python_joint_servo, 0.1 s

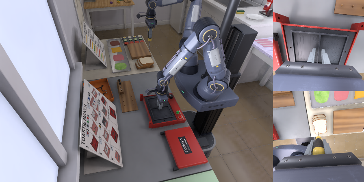R joints -31 -10 -36 105 -26 82 -1, 320 -353 1110, 0 0 -100, 0 -100 0, 29. L joints -33 35 -30 121 -7 31 13, 379 163 880, 0 0 -100, 0 -100 0, 20. Torso joints 524. Base. Camera 662 840 1691, -14 -71 -69, -98 20 -1
right.servo_j([-0.536, -0.178, -0.630, 1.837, -0.458, 1.429, -0.025])
right.gripper.move(0.029)
left.servo_j([-0.569, 0.609, -0.519, 2.109, -0.118, 0.537, 0.232])
left.gripper.move(0.020)
torso.move(0.524)
base.move(0.000, 0.000, 0.000)

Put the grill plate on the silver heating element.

right.gripper.move(0.000)
left.servo_j([-0.616, 0.544, -0.539, 2.091, -0.129, 0.622, 0.256])
